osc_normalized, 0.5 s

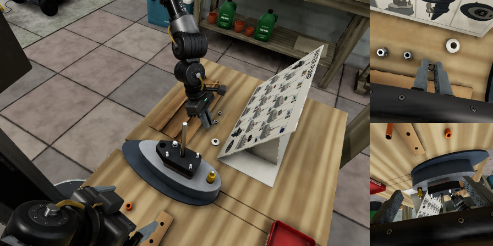R 466 -7 992, 17 56 -81, -96 29 0, 110. L 536 396 835, 43 -8 -90, -18 -98 1, 12. Base. Camera 602 -128 1468, -18 61 -77, 94 34 5

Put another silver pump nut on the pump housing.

[0.000, 0.000, 0.000, 0.000, 0.000, 0.000, -0.99, -0.128, -0.175, 0.432, 0.000, 0.000, 0.000, 1.00, 0.000, 0.000, 0.000]
